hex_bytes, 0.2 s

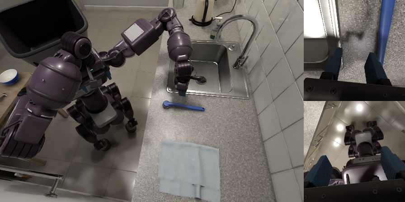R -252 484 412, 0 100 0, -81 0 -59, 94. L 136 757 549, 9 100 -3, -33 0 -94, 46. Camera 1749, -5 84 54, 100 6 0

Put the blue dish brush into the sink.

8008008008008008000007E69E47DD8317FD69482F
